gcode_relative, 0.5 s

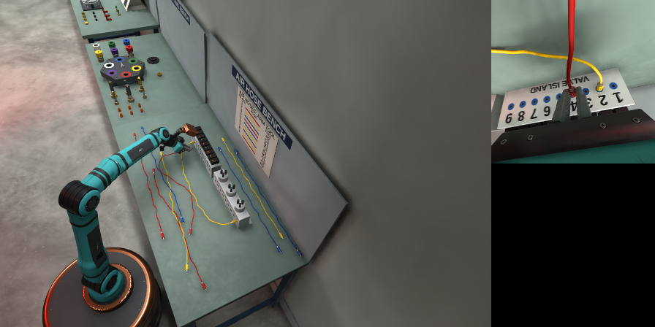R 786 281 74, 65 -13 -74, 20 98 0, 12. Base. Camera 204 -811 1450, 45 45 -77, 78 -62 9

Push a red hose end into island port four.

G91 G1 X10.1 Y-4.7 Z-8.3 A0.0 B0.0 C0.0 S0.0
